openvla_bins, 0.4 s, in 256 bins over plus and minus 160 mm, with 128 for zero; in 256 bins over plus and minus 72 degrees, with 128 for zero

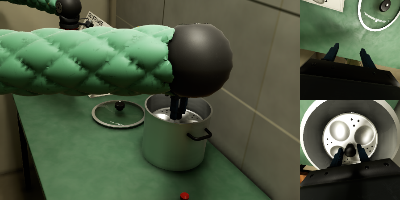R 90 41 1127, -7 89 46, 60 -33 73, 43. L -300 -143 1320, -7 89 46, 48 43 -76, 66. Base. Camera 1485, 7 -88 -46

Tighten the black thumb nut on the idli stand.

129 128 128 134 59 92 99 128 128 128 128 128 128 152 128 128 128
